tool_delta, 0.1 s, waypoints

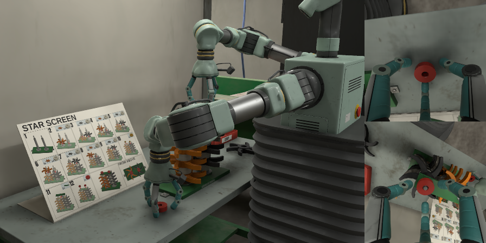R 81 267 1344, 0 100 0, -68 0 -73, 59, tips 0 -38 147, 33 19 147, -33 19 146. L -62 537 1065, 0 100 0, -23 0 -97, 65, tips 0 41 146, 34 -20 146, -34 -20 146. Base. Camera 1331, 0 25 97, 100 -1 0

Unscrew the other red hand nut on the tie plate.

R500500516500500533489t500506498i493496498m507496498 L500500450500500514483t500489498i488507497m512508497 B500500500
